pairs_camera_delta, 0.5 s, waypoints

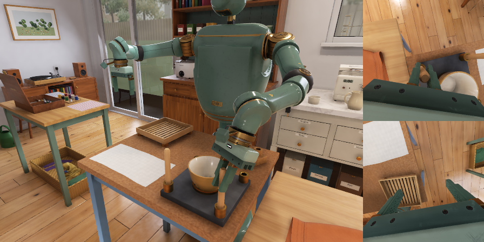R -290 -152 1077, 1 93 36, -81 -21 55, 110. L 100 166 560, -35 93 15, -49 -31 81, 17. Base. Camera 1334, -1 -93 -36

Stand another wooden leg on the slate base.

R: position x=+0 y=+0 z=+0 | L: position x=+1 y=+3 z=+1 rotation rx=+0.0 ry=+0.2 rz=-0.5 grip=+19 | base forward=+0 left=+0 turn_left=+0.0
